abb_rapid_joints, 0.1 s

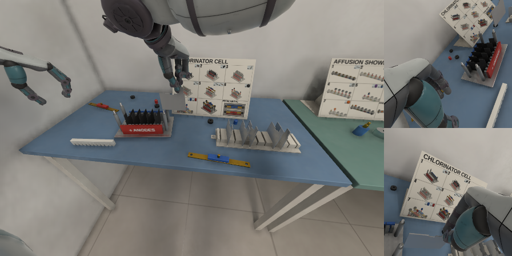R joints 155 2 -95 101 77 -94 108, 649 241 236, 9 -1 -100, 98 -19 9, 0, tips 19 51 152, 25 65 154, 9 56 79. L joints 21 65 62 110 87 -103 -12, 470 661 206, 0 0 -100, -97 26 0, 50, tips 22 -23 153, 30 -93 154, 6 -93 154. Torso joints 283. Camera 256 31 420, 71 28 -65, 37 -93 0
T_ROB_R: MoveAbsJ [155.0,2.4,-95.4,101.3,77.2,-93.8,108.2], vmax, fine, tool0;
T_ROB_R: g_MoveTo 0.0;
T_ROB_R: Set_thumb [19.1,51.1,151.8];
T_ROB_R: Set_index [25.0,65.2,154.3];
T_ROB_R: Set_middle [8.8,56.2,78.5];
T_ROB_L: MoveAbsJ [21.5,65.2,62.1,109.9,87.5,-103.4,-12.4], vmax, fine, tool0;
T_ROB_L: g_MoveTo 50.1;
T_ROB_L: Set_thumb [21.7,-22.7,153.1];
T_ROB_L: Set_index [29.6,-92.8,154.4];
T_ROB_L: Set_middle [6.0,-93.5,154.3];
Set_torso [282.6];

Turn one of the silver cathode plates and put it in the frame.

T_ROB_R: MoveAbsJ [152.5,2.8,-93.1,101.4,73.9,-89.7,100.6], vmax, fine, tool0;
T_ROB_R: Set_thumb [29.1,80.3,138.7];
T_ROB_R: Set_index [31.3,36.4,140.1];
T_ROB_R: Set_middle [8.9,56.3,78.6];
T_ROB_L: MoveAbsJ [21.5,65.1,62.1,109.9,87.4,-103.3,-12.4], vmax, fine, tool0;
T_ROB_L: g_MoveTo 50.2;
T_ROB_L: Set_thumb [21.7,-22.5,153.4];
T_ROB_L: Set_index [29.6,-92.2,154.8];
T_ROB_L: Set_middle [5.9,-93.4,154.0];
